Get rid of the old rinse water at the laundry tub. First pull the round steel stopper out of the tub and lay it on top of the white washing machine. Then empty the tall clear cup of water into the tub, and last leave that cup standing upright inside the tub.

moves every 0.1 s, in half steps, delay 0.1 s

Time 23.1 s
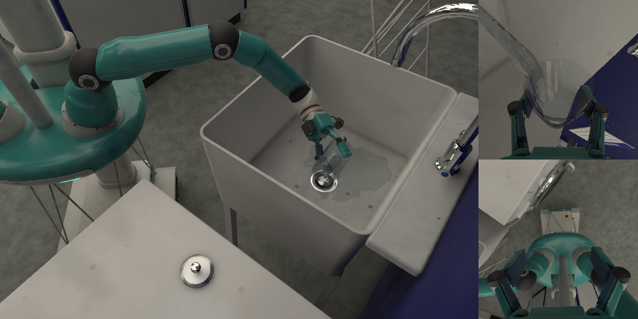C552 R365587352500600500401500490096e316561394 L558691395534525409548412494067e485627442

L502500499494496512500
L500498500
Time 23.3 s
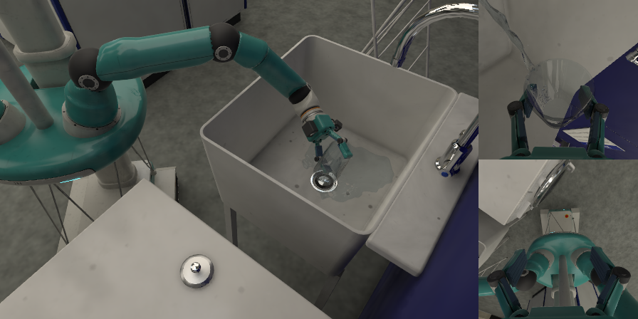C552 R365587352500600500401500490096e316562394 L558692395535524409553415498067e485629442

hold
hold
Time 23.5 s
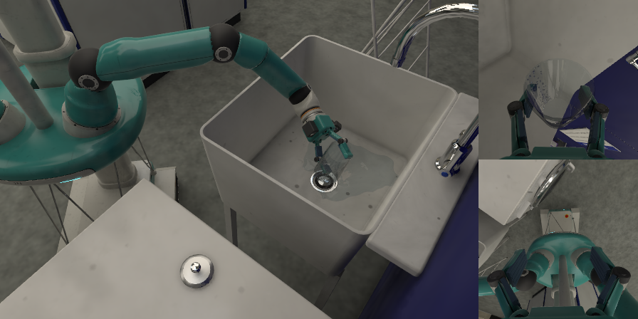C552 R365587352500600500401500490096e316562394 L558692395535524409554416499067e485629442

L500498500502500493500
L500500497508500487500
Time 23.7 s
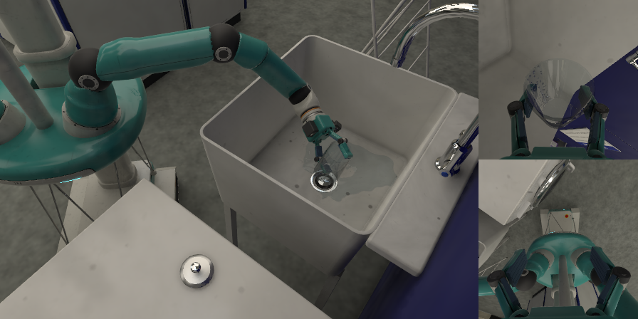C552 R365587352500600500401500490096e316562394 L558692395535524409554416498067e485629442

L504502495512502479500
L504504495516502471500
